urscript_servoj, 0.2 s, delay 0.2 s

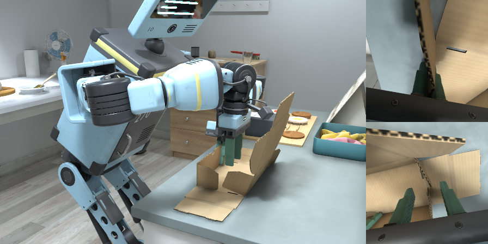R joints 130 49 -89 103 97 -96 56, 513 -255 111, 0 0 -100, -3 -100 0, 44. L joints 113 16 -87 109 -98 73 2, 409 -67 18, 0 -34 -94, 100 -2 0, 3. Torso joints 353. Base. Camera 780 -1100 447, -42 87 -27, 90 44 1
servoj([2.2626, 0.8602, -1.5533, 1.7965, 1.6988, -1.6801, 0.9695]) # right
rq_move(152) # right
servoj([1.9671, 0.2719, -1.5207, 1.9101, -1.7132, 1.2771, 0.0434]) # left
rq_move(249) # left
set_torso([0.353])
set_base([0.000, 0.000, 0.0000])

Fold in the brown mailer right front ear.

servoj([2.1913, 0.8535, -1.5726, 1.8128, 1.6371, -1.6159, 0.9824]) # right
rq_move(170) # right
servoj([1.9609, 0.2711, -1.5254, 1.9072, -1.7170, 1.2722, 0.0392]) # left
rq_move(254) # left
set_base([0.000, 0.000, 0.0001])
